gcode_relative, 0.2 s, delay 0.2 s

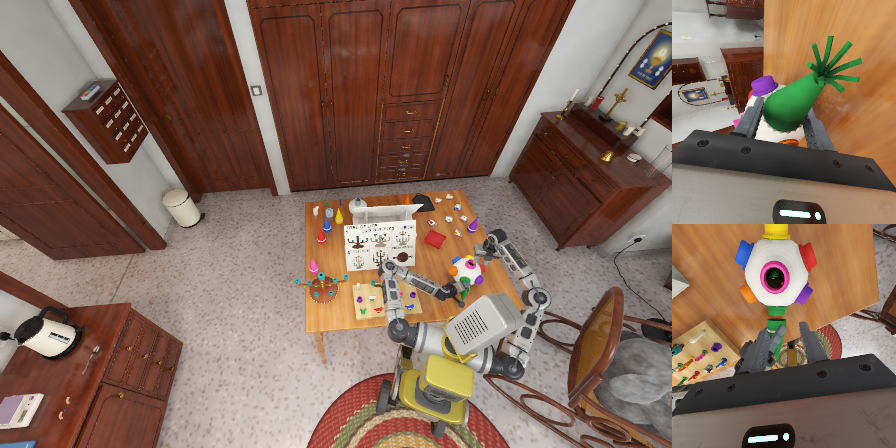R 515 -101 271, 0 0 -100, 15 -99 0, 42. L 446 -73 106, 63 -60 -49, -16 52 -84, 52. Base. Camera -434 285 1517, 59 25 -77, 33 -94 -4

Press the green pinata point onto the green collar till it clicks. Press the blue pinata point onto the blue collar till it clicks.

T2 G91 G1 X2.5 Y-0.2 Z-0.9 A-0.1 B-0.2 C-0.2 S41.9
